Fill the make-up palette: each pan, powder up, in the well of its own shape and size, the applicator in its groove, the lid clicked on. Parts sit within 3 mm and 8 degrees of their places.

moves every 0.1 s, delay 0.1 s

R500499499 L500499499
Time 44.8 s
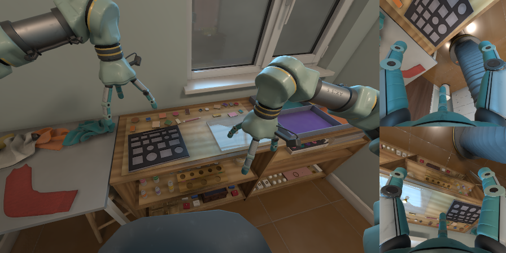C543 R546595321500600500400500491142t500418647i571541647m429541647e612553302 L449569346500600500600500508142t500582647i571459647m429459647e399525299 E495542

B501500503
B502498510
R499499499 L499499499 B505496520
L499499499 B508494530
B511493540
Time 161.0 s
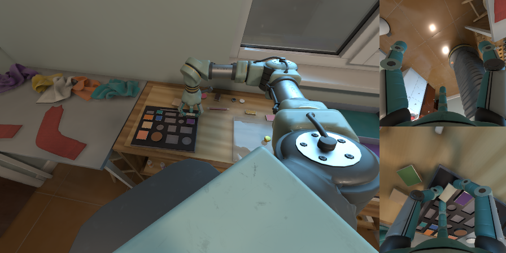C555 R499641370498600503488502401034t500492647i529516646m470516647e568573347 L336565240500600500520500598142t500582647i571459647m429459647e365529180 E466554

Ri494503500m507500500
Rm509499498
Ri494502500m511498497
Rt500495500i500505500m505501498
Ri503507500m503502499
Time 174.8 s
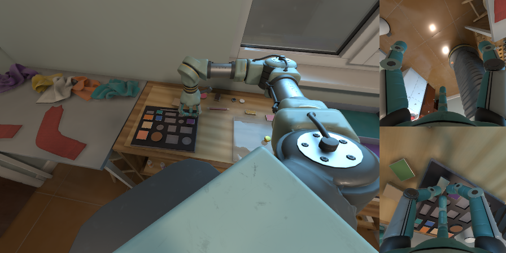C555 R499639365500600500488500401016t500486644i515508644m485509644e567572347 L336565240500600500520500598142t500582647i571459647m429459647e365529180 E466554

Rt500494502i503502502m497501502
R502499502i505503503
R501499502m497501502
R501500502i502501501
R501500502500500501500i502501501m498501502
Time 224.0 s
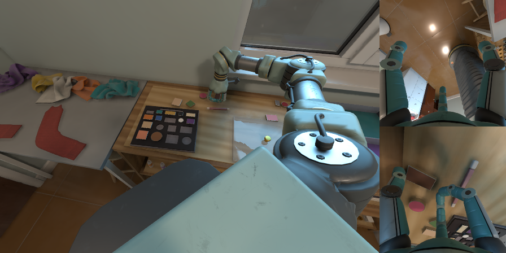C555 R532643389500600500470500405049t500415646i505497638m495497638e582569341 L336565240500600500520500598142t500582647i571459647m429459647e365528180 E466554

R498499492
R499499493t500497499
Rt500494497
R500497497
R500493499t500501500
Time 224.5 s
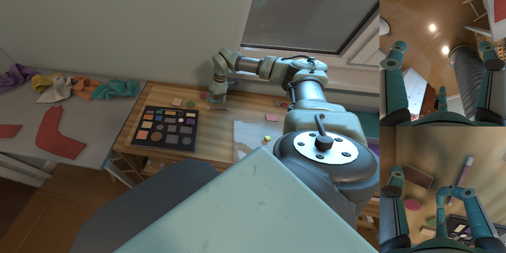C555 R532643387500600500470500405052t500410644i505497638m495497638e583569341 L336565240500600500520500598142t500582647i571459647m429459647e365528180 E466554

R500487500t500505502
R500480499
R500480499t500505502
R501485498t500504501
Rt500503501
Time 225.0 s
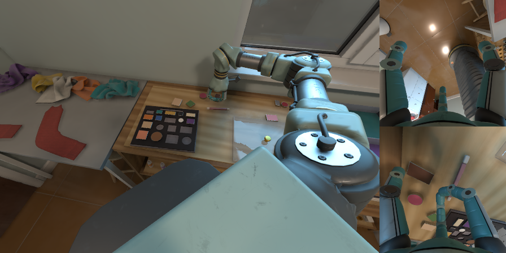C555 R531637387500600500470500405048t500417646i505497638m495497638e584567341 L336565240500600500520500598142t500582647i571459647m429459647e365528180 E466554

hold
Rt500499500
Rt500498499
R501500500t500497499
R502502505
R504506509t500499500
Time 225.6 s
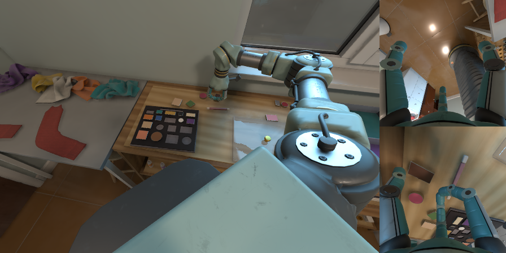C555 R532637387500600500470500405049t500415646i505497638m495497638e584567341 L336565240500600500520500598142t500582647i571459647m429459647e365528180 E466554

R504509510
R503512507
R502512503
R501512501
R501510500
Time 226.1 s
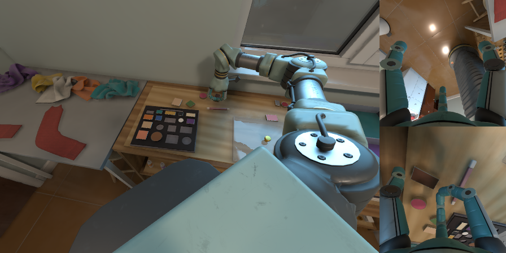C555 R533641390500600500470500405049t500415646i505497638m495497638e582569341 L336565240500600500520500598142t500582647i571459647m429459647e365528180 E466554

R501508499
hold
hold
R499499497
R499499495
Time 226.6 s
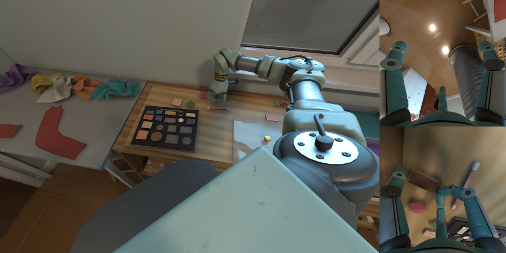C555 R533644390500600500470500405049t500415646i505497638m495497638e582570341 L336565240500600500520500598142t500582647i571459647m429459647e365528180 E466554

R499499493
R499499493
R498498493
R498498493
R498499492
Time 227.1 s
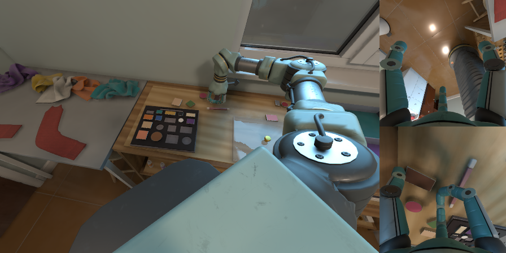C555 R532644388500600500470500405049t500415646i505497638m495497638e583570341 L336565240500600500520500598142t500582647i571459647m429459647e365528180 E466554

R499499492
R499499494
hold
R500496499
R500492499
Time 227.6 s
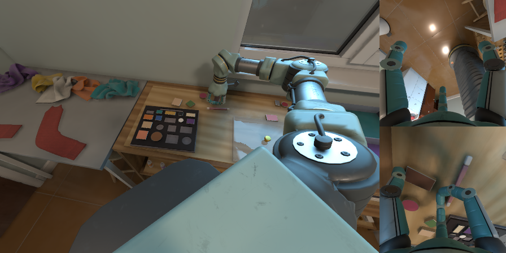C555 R531643386500600500470500405049t500415646i505497638m495497638e584570340 L336565240500600500520500598142t500582647i571459647m429459647e365528180 E466554

R500484499
R501479499
R501482499
R501489499
hold
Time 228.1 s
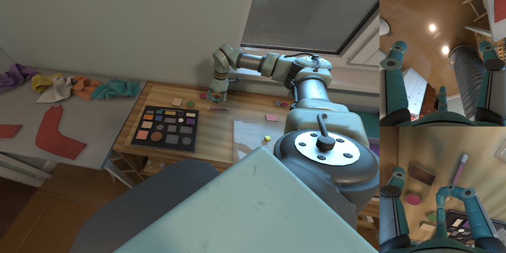C555 R531638386500600500470500405049t500415646i505497638m495497638e585567340 L336565240500600500520500598142t500582647i571459647m429459647e365528180 E466554

hold
hold
R500498498t500508501i502508502m498507501
R500496498500498500500t500516501i533526509m467525508
R500494498500491500500t500519500i533525509
R501492500500482501500t500520500
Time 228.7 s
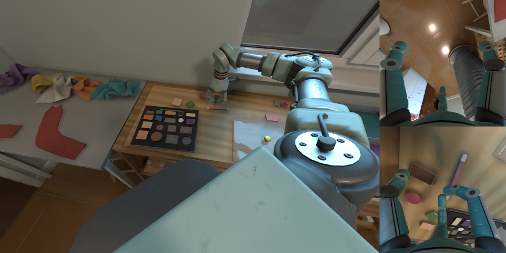C555 R531637386500600500472500404071t500430647i526515646m474515646e585567340 L336565240500600500520500598142t500582647i571459647m429459647e365528180 E466554

R501492502500470501500t500518500
R501493504500461501500t500517500
R500494504500455500500t500514500
R499496502500453500500t500502500i496497499m504497500
R498498499500452500500t500510498i483490495m517490496
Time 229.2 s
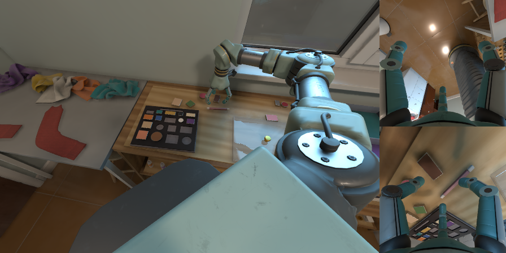C555 R531635387500600500522500403073t500453647i537522647m462522646e584565341 L336565240500600500520500598142t500582647i571459647m429459647e365528180 E466554

R498500496500451500500t500503500i497498500m503498500
R499502497500451500500i505503501m495503501
R500504499500451500500m490506502
R501505503500453500500
R502506508500456500500
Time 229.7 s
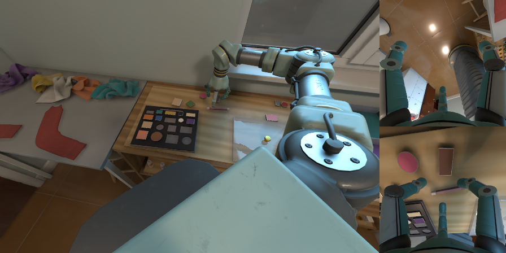C555 R531636387500600499578500438071t500456647i537521647m463521647e583563342 L336565240500600500520500598142t500582647i571459647m429459647e365528180 E466554

R504505524500464501500
R507504537500473501500
R506501535500484501500
R505500521501492500500
hold
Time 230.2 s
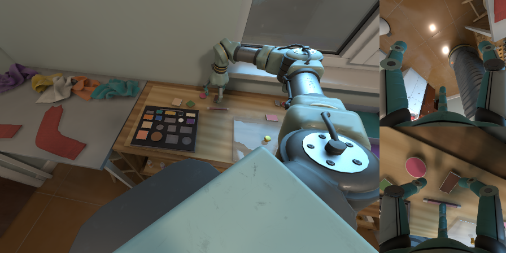C555 R532638398499600499595500470072t500456647i538522647m462522647e577564345 L336565240500600500520500598142t500582647i571459647m429459647e365528180 E466554

hold
R501498499
hold
Rt500520500i501501500m499501500
Rt500518501
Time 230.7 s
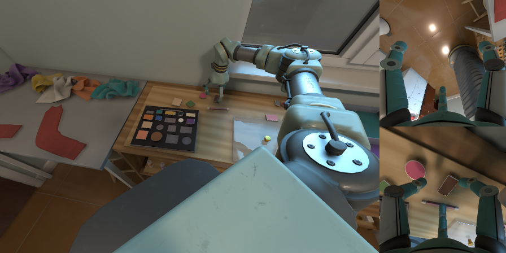C555 R532638398500600500596500471069t500459647i538522647m462522647e577564345 L336565240500600500520500598142t500582647i571459647m429459647e365528180 E466554

Rt500518500
Rt500513499
hold
hold
hold
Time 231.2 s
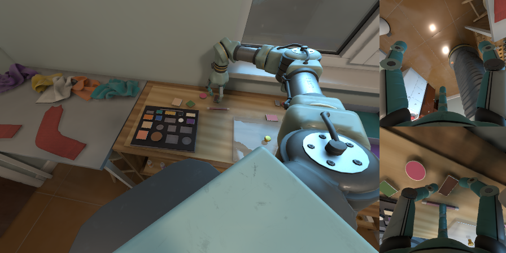C555 R532638398500600500596500470055t500482647i539522647m461522647e577564345 L336565240500600500520500598142t500582647i571459647m429459647e365528180 E466554

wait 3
R501502501
R501506502
R501511503
R501513502
R502512501
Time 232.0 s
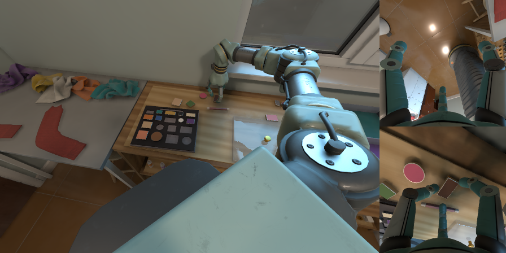C555 R533641399500600500596500470055t500483647i539522647m461522647e576565345 L336565240500600500520500598142t500582647i571459647m429459647e365528180 E466554

R502510500
R501506499501500500500
hold
hold
hold
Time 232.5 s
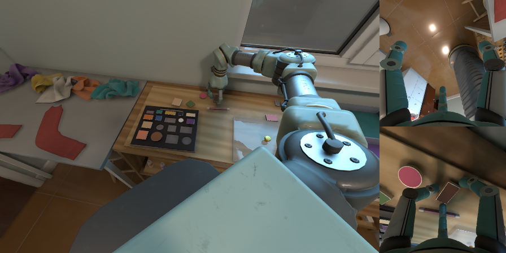C555 R533644399500600500596500470055t500483647i539522647m461522647e575567345 L336565240500600500520500598142t500582647i571459647m429459647e365528180 E466554

hold
Rt500509500i492496500m508495500
hold
Rt500508500
Ri496497500m504498500
Rt500505499i494496499m506497499
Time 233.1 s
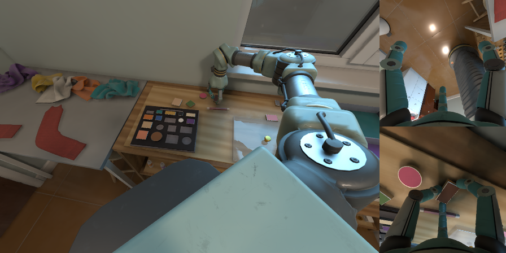C555 R533644399500600500596500470042t500490647i534520647m466519647e575567345 L336565240500600500520500598142t500582647i571459647m429459647e365528180 E466554

Rt500506498i492494499m509496499
Rt500508497i490494498m511495498
Rt500507497i488494497m512495498
Rt500506497i486495496m513495497
Rt500505497i485496496m514495496
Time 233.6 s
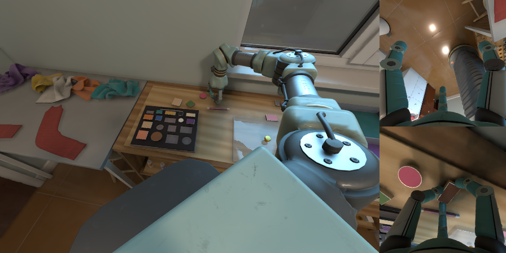C555 R533644399500600500596500470038t500493647i533517647m468518647e575567345 L336565240500600500520500598142t500582647i571459647m429459647e365528180 E466554

hold
hold
R499493499
R497487497500499500500
R490479492500493500500
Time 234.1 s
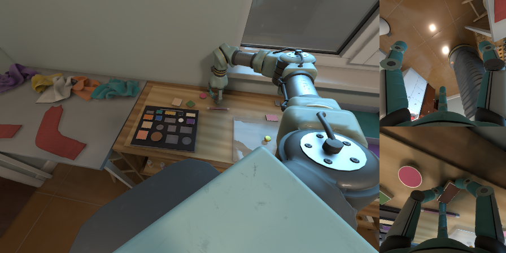C555 R532643399500600500596500471038t500493646i532518647m468518647e575566345 L336565240500600500520500598142t500582647i571459647m429459647e365528180 E466554

R481474485500484500500
R467471475500472500500
R454473466500463500500
R444477458500457500500
R438483454500455500500
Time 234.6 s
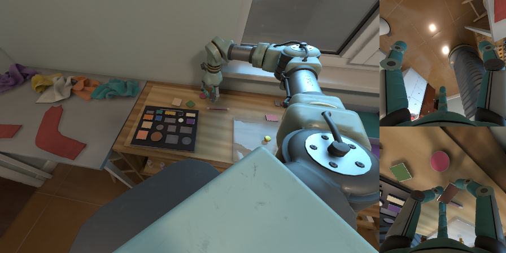C555 R519633389500600501600500507038t500493646i532518647m468518647e574561346 L336565240500600500520500598142t500582647i571459647m429459647e365528180 E466554

R435488452499454500500
R434493451499454499500
R434498451499454500500
R435502452500454500500
R439506454500455500500
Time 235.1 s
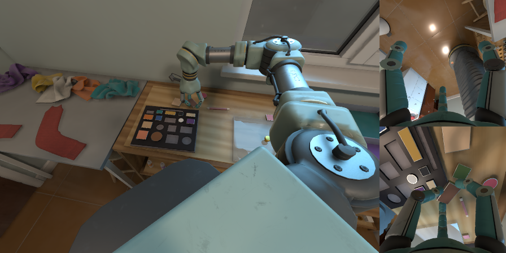C555 R495630372500600500580500560038t500493646i532518647m468518647e563560350 L336565240500600500520500598142t500582647i571459647m429459647e365528180 E466554

R444510458500455500500
R455514465499456500500
R465516473499458500500
R478516483499466501500
R488513490500475501500
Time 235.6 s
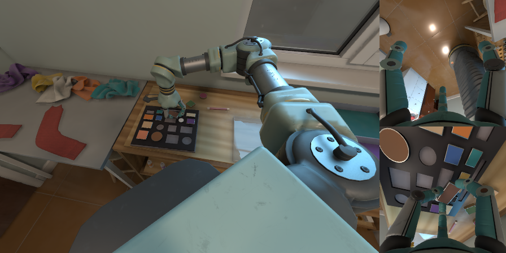C555 R475636357501600500526500597038t500493646i532518647m468518647e543561353 L336565240501600500520500598142t500582647i571459647m429459647e365528180 E466554

R496508496500486501500
R500504498
hold
hold
hold
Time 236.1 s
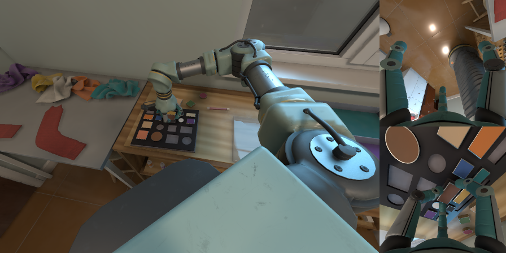C555 R473639356500600500514500599038t500493646i532518647m468518647e542562353 L336565240500600500520500598142t500582647i571459647m429459647e365528180 E466554

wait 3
R502498500
hold
hold
R502500499501499500500
R502501498502498499500
R502503498
R501503498
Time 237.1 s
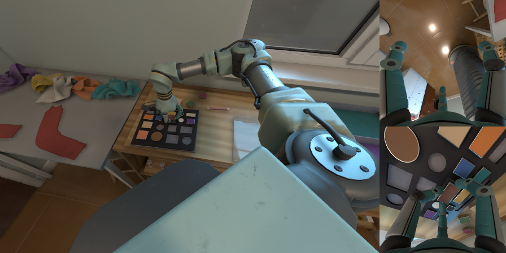C555 R474639356501600501512498599038t500493646i532518647m468518647e542562353 L336565240500600500520500598142t500582647i571459647m429459647e365528180 E466554

R501503499
R501503499
R501503500
R501503500
hold
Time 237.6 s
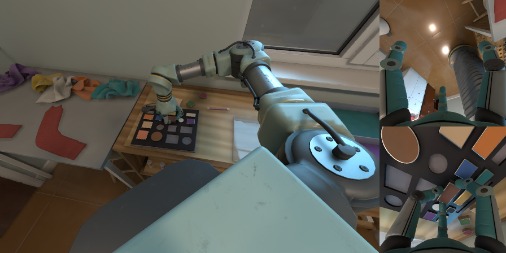C555 R474641356501600502512498599038t500493646i532518647m468518647e541563352 L336565240500600500520500598142t500582647i571459647m429459647e365528180 E466554

Rt500498501i498500500m502500500
Rt500497501i497501500m503499499
Rt500496501i496501499m505499498
Ri494501499m508498498
Ri493501498m510498497
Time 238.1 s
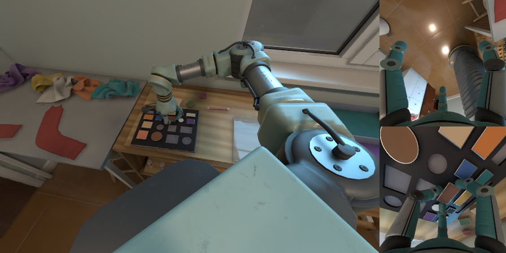C555 R473641356501600502512498599040t500491647i533518647m467518647e541563353 L336565240500600500520500598142t500582647i571459647m429459647e365528180 E466554

R502500499t500498501i491500498m512498497
hold
R501499499
R501499499
hold
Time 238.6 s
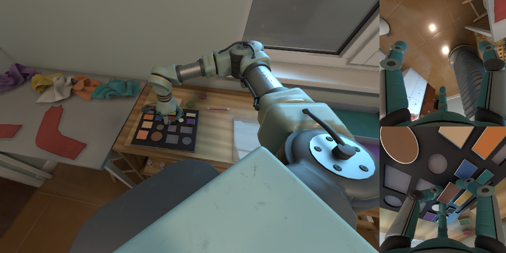C555 R474641356501600502512498599040t500491647i533518647m468518646e541563352 L336565240500600500520500598142t500582647i571459647m429459647e365528180 E466554

R501500499
hold
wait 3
R501499499
R501497499
hold
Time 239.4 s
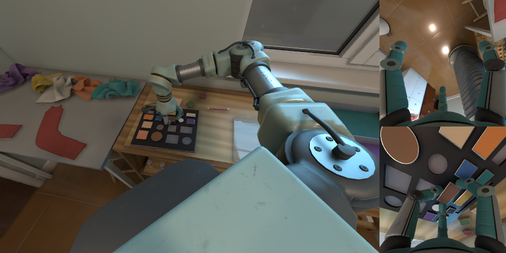C555 R473641356501600502512498599040t500491647i533519647m468518646e541563353 L336565240500600500520500598142t500582647i571459647m429459647e365528180 E466554

R502496499501499500500
Rt500502499i496498500m502500501
R502497500i494498500m503500502
R502498500500500500500i492497500m504500502
Rt500501500i490497499m507499500
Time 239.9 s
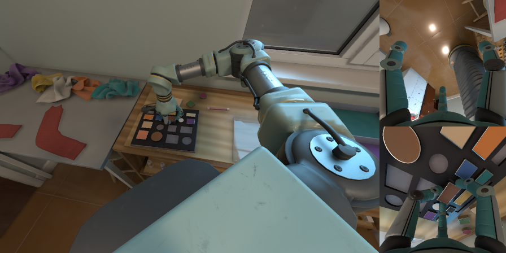C555 R474640355501600503511497599040t500491646i532518647m466519648e541562353 L336565240500600500520500598142t500582647i571459647m429459647e365528180 E466554

R501499500i489497498m511498498
Ri488498497m513497496
hold
R501499500500501500500
R500499500499502499500i499501499m504499498
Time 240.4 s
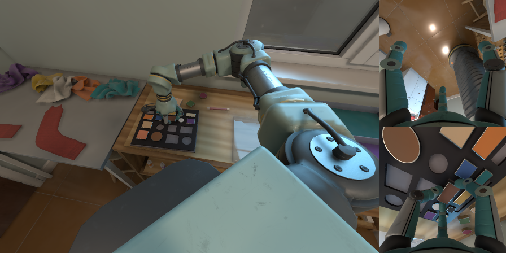C555 R474640355501600502511498599039t500491647i532517647m467518648e541562352 L336565240500600500520500598142t500582647i571459647m429459647e365528180 E466554

R499500501498503499500t500502500i498502498m507499497
Rt500502499i497502497m508498496
R500501500i494501496m510498496
Ri491500497m511498497
R501501499i489498498m511498498
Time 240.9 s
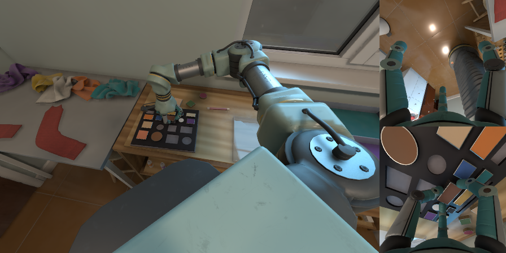C555 R473641356502600500514499599039t500493646i534520645m468518645e540563352 L336565240500600500520500598142t500582647i571459647m429459647e365528180 E466554

hold
R501501500
hold
hold
hold
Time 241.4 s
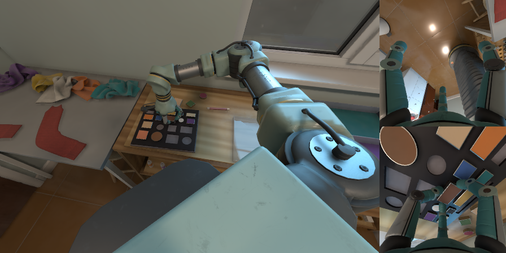C555 R473641356502600501514499599039t500493646i533520645m468518646e540563352 L336565240500600500520500598142t500582647i571459647m429459647e365528180 E466554

R502499499
R502498499
R503497499500498499500
R503497499500496500500
hold
R502498499
R502499499500499500500
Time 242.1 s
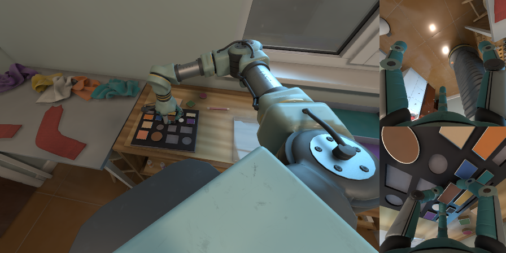C555 R474640356502600501511499599039t500493646i534520645m468518646e541562352 L336565240500600500520500598142t500582647i571459647m429459647e365528180 E466554

hold
hold
R502499499500499500500
R502499498500498500500
hold
R502500499
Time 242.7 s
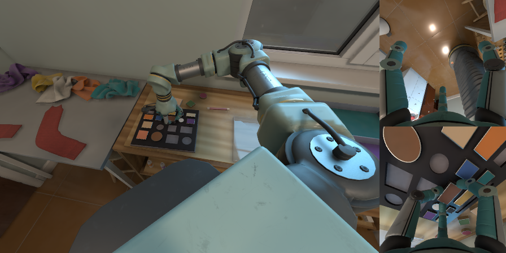C555 R474641355503600501509499600039t500493646i534520645m468518646e541562352 L336565240500600500520500598142t500582647i571459647m429459647e365528180 E466554

hold
R502501500
hold
R501501499
Rt500499501i497497502m501500502
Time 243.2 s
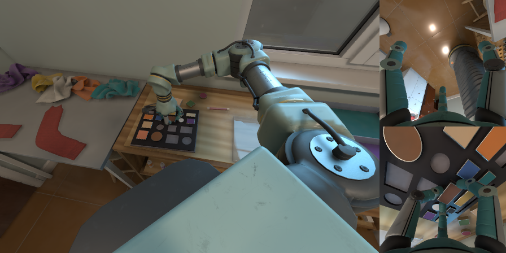C555 R474641355503600501509499600039t500493646i534520645m468518646e541563352 L336565240500600500520500598142t500582647i571459647m429459647e365528180 E466554

Rt500498501i494495502m502500502
Ri492494503m503500503
Ri492493502m507499501
Ri491492501m510498499
Rt500501500i491492498m513498496
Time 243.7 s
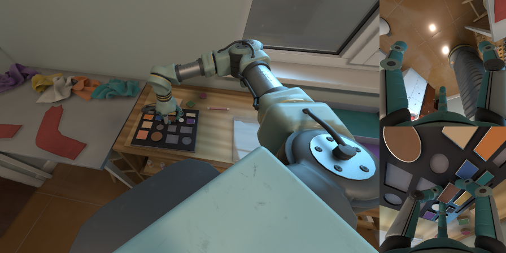C555 R473640356502600501509498600040t500491647i531518649m465519649e541562353 L336565240500600500520500598142t500582647i571459647m429459647e365528180 E466554

R503503498i492493496m511500496
R502501498i496497496m511502496
R502499497t500501499i498500497m511502496
R501497498500500499500i497501497m512501496
R501496498i494502496m512498495
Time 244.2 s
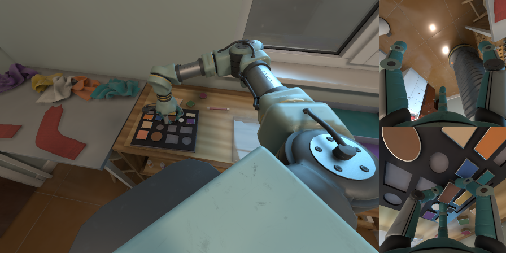C555 R474641355502600501509499600040t500492647i535518647m469521646e541562353 L336565240500600500520500598142t500582647i571459647m429459647e365528180 E466554

Ri489501496m510494496
Ri484500496m508492498
Ri480499498m506491500
R501499500
hold
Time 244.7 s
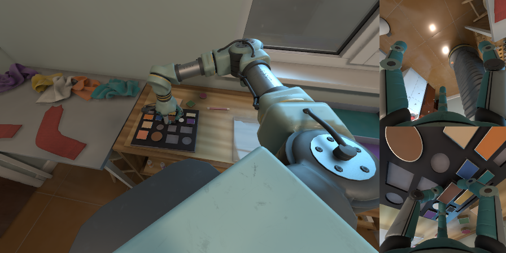C555 R474640355503600501509498600039t500492646i532522645m467514646e541562353 L336565240500600500520500598142t500582647i571459647m429459647e365528180 E466554

Ri505497501m496503500
Rt500501500i510495501m495507499
Rt500502500i513493500m494509498
Rt500501500i507497500m497506499
Ri499502500m501502500
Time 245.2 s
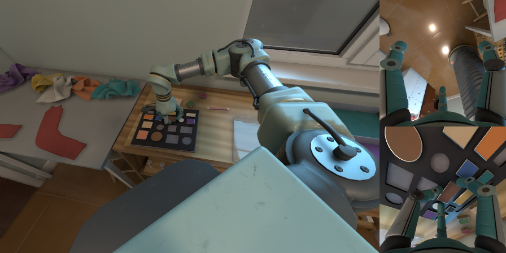C555 R474640355503600501509498600045t500493647i538516647m461519645e541562353 L336565240500600500520500598142t500582647i571459647m429459647e365528180 E466554

Rt500499500i495506500m503498501
Ri491509500m503497501
Ri496503500m504495501
Ri499499500m504494501
Ri502496500m504493501
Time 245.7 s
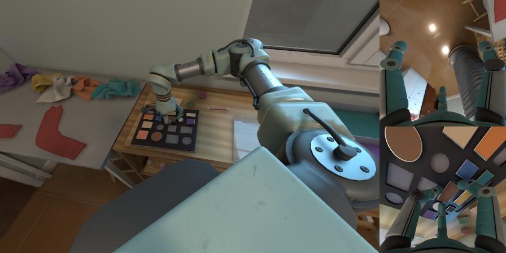C555 R474640355503600501509498600042t500492647i532523647m465517646e540562353 L336565240501600500520500598142t500582647i571459647m429459647e365528180 E466554

Rm501499500
Rm499502500
Rm498504500
Rm499504500
Rm500503500
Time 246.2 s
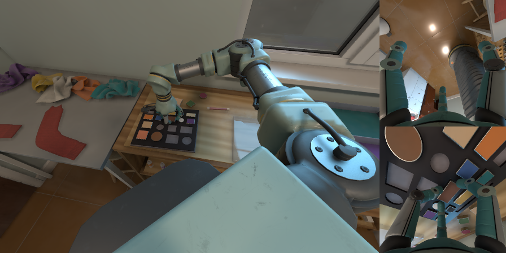C555 R474640355503600501509498600041t500492647i534520647m466516647e540562353 L336565240500600500520500598142t500582647i571459647m429459647e365528180 E466554

Ri503502500m504501500
hold
hold
Ri502501500
hold
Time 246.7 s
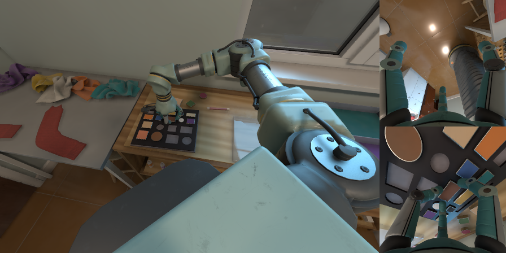C555 R474640355503600501509498600042t500492647i537522647m469518647e540562353 L336565240500600500520500598142t500582647i571459647m429459647e365528180 E466554

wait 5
R501496500
R502492500499502501500
R502488502499507501500
R504486506500515501500
R506486514500526501500
R509487522500537501500
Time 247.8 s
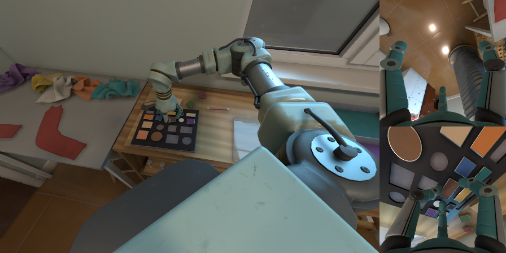C555 R474637356502600501518499598042t500492647i537522647m469518647e542560353 L336565240500600500520500598142t500582647i571459647m429459647e365528180 E466554

R511489530500544501500
R513492536500547501500
R515495540500547501500
R516497542500547501500
R516500542500547501500
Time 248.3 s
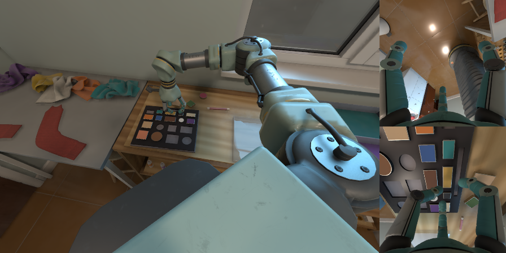C555 R478633369501600499571500570042t500492647i537522647m469518647e546561353 L336565240500600500520500598142t500582647i571459647m429459647e365528180 E466554

R515501541501548500500
R514504539501548500500
R513505535501547500500
R511507529501546501500
R509507523501543501500
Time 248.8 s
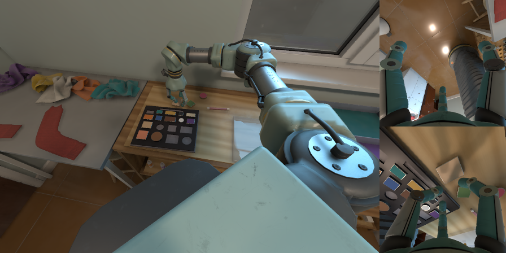C555 R484635385500600499599500512042t500492647i537522647m469518647e545564352 L336565240500600500520500598142t500582647i571459647m429459647e365528180 E466554

R507507515501535500500
R505506508501526500500
R503503503501515500500
hold
hold
